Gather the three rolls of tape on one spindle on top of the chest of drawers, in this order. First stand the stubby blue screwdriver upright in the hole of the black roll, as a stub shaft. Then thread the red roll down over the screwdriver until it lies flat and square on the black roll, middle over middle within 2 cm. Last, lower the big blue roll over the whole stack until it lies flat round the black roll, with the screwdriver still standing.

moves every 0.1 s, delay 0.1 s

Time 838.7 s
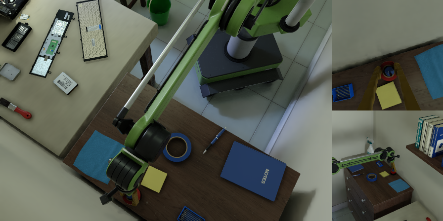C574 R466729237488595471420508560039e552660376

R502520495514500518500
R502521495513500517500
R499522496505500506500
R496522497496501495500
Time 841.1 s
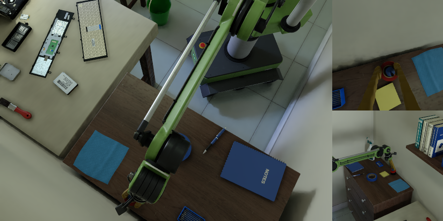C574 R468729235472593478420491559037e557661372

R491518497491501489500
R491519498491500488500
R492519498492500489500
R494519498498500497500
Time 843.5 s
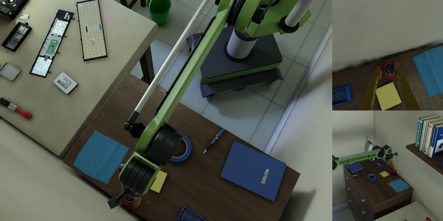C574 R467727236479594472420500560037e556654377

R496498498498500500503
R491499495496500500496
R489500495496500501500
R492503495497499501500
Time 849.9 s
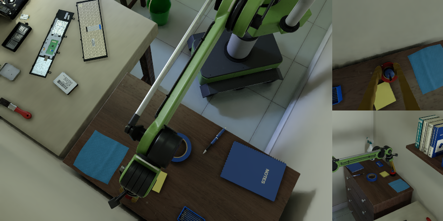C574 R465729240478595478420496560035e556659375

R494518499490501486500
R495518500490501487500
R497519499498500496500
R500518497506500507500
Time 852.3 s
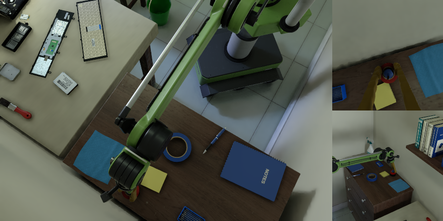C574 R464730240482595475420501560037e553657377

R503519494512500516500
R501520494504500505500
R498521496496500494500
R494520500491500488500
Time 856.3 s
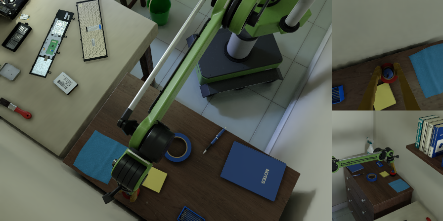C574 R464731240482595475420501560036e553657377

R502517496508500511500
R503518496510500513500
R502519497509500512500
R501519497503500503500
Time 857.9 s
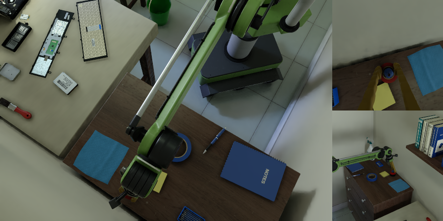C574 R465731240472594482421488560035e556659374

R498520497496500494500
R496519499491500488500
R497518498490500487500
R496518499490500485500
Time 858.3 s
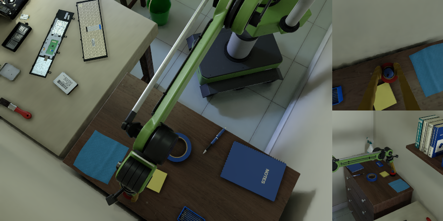C574 R465731240481595475420500560037e555657376

R496519499490500485500
R497519498497500495500
R500520497505500506500
R503519495509500512500
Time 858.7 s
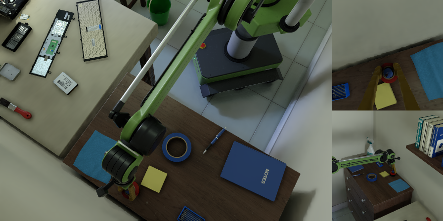C574 R464731240490595469420511559035e550656379

R501518496510501513500
R502518495512501515500
R502519495512500514500
R500520495504500505500
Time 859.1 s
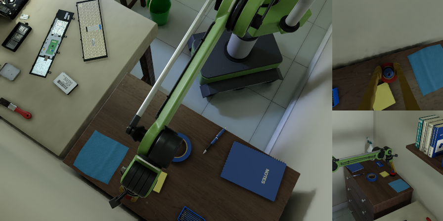C574 R465731240472594482421488560035e556658374

R498520497495500494500
R496520499491500488500
R497518498490500487500
R496518498490500486500
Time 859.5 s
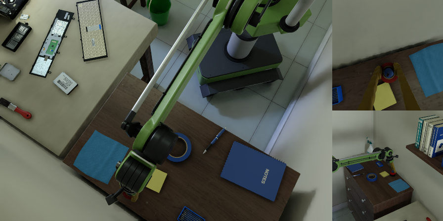C574 R465731240482595475420501560037e554657376

R496519499490500486500
R498519498497500495500
R499520497505500506500
R502519495509500512500
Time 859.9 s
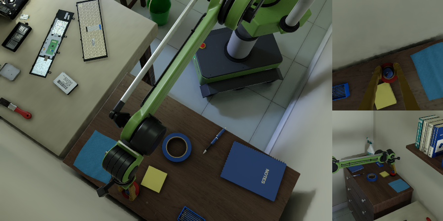C574 R464731241490595469420511559035e550656379

R501518495510501513500
R502518495511501514500
R501519495511500514500
R500519495505500507500
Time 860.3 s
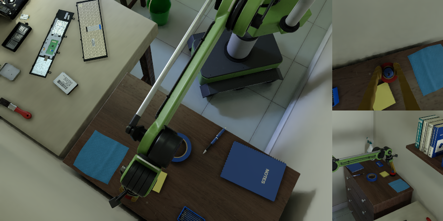C574 R465731240473594482421489560035e556658375

R499520496498500497500
R496520498495500492500
R497518497494500492500
R498518496496500496500
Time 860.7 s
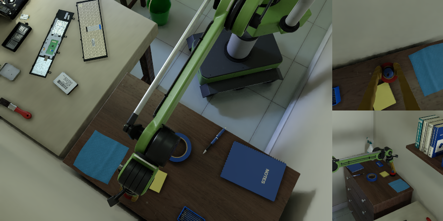C574 R465732240479595478420496560035e555658375

hold
hold
R498518497497501495500
R498518497493501490500
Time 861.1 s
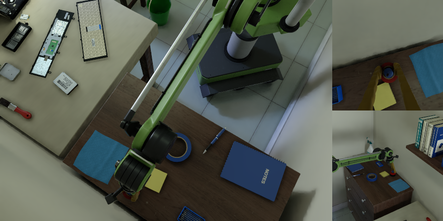C574 R465732240481595475420500560036e554657376

R497518498491500488500
R498519498492500490500
R499519497498501497500
R500520496505501506500
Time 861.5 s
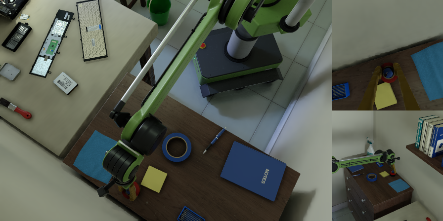C574 R464732241492594467421514559035e550655379

R502519495509500511500
R501519495510500512500
R501519495511500513500
R501519495510500513500
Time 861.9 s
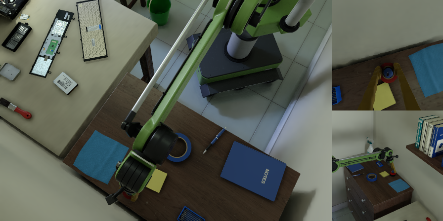C574 R465732240478595479420495560036e554657376

R500520496503500505500
R499521496496501495500
R496520498493501490500
R497519497492500490500
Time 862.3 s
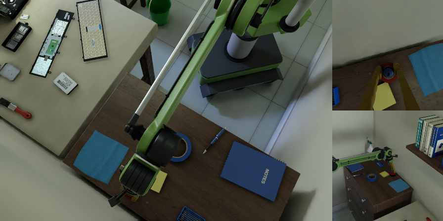C574 R465732240478595478420496560035e555658375

R497519497491500488500
R497519498492500488500
R498519497497500496500
R499520496504500505500
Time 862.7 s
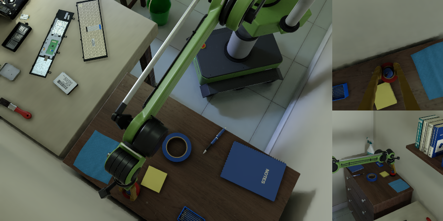C574 R464732241491595469420512559035e551656379

R501519496508501509500
R500518495508501510500
R500519495509500512500
R500519495509500512500
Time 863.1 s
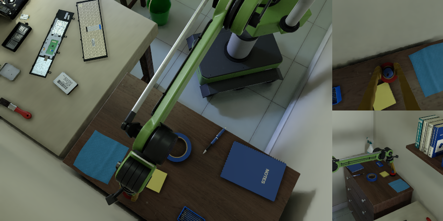C574 R465732240478595478420495560036e554658376

R499519496503500505500
R499520496496500496500
R496519498493500491500
R497518497492500489500
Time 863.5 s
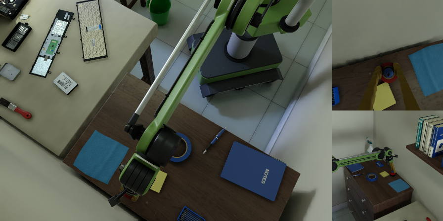C574 R465732240479595477420496560035e555657375

R497518497491501488500
R497518497492501489500
R498519497498500496500
R499519497504500505500
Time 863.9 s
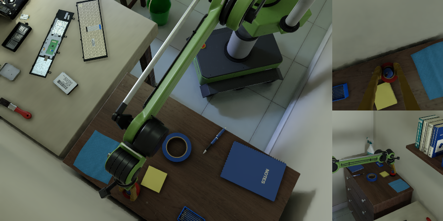C574 R464732241490594469421512560035e551656379

R501519495507500510500
R500518495508500511500
R500518495509500512500
R500518495509500511500
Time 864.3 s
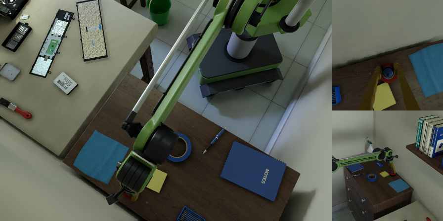C574 R465732240477595478420495560036e555657376

R499518496503500504500
R498519496497501496500
R496519498493501491500
R497518497492500489500
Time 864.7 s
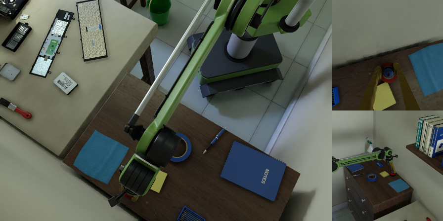C574 R465732240479595478420496560036e555658375

R497517497491500489500
R497518497491500489500
R498518497496500495500
R498518496502500502500
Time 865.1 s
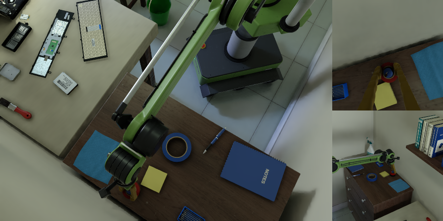C574 R464732241491594468421512559035e551656379

R501518495505500507500
R499517496505501507500
R499517496503501504500
hold
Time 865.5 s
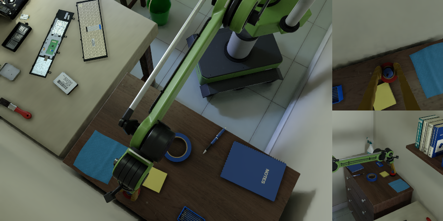C574 R465732241482595475420501560036e553656377

hold
R498518496503500505500
R499518495506500508500
R499519495508500510500
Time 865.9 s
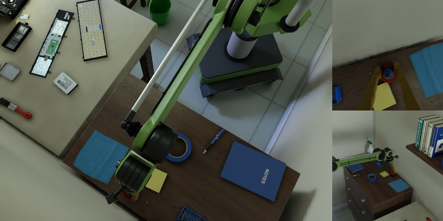C574 R465732240479595477420496560036e554657376

R499519496508500510500
R499519496502500503500
R498520496496501495500
R496520498493501491500
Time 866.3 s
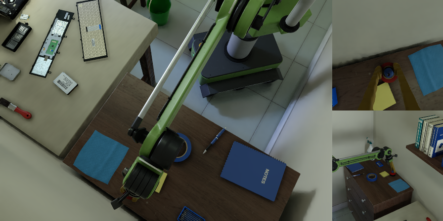C574 R465732240475595480420491560035e556659374

R497519497492500490500
R497519496492500489500
R498519496492500490500
R498519496497500497500
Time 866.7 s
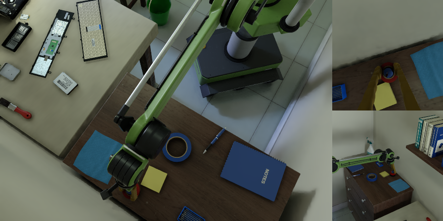C574 R464732241489595470421510560036e552657378

R499520496504500505500
R500520495508500509500
R500519495508500510500
R500519495508500511500
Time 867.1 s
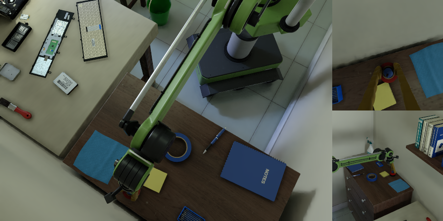C574 R465732240481595477420499560036e553657377

R500519495508500512500
R499519495504500505500
R498520496498500498500
R497520497495500494500
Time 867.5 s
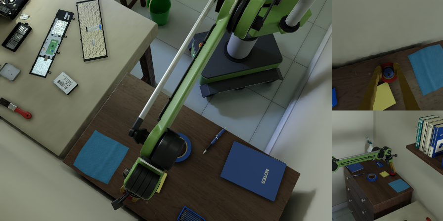C574 R465732240474595482420489560035e556659374

R497519497495500494500
R498518496498500497500
hold
hold
